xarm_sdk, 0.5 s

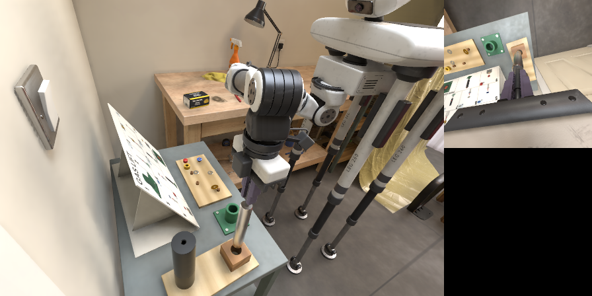R 686 324 263, 0 0 -100, -15 99 0, 11. Camera 860 576 593, -30 -75 -59, -95 31 9
arm.set_servo_cartesian([686.5, 324.0, 262.7, -179.9, 0.0, -171.5])
arm.set_gripper_position(83)

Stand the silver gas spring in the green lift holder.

arm.set_servo_cartesian([661.0, 231.3, 285.1, -179.9, 0.2, -171.5])
arm.set_gripper_position(2)
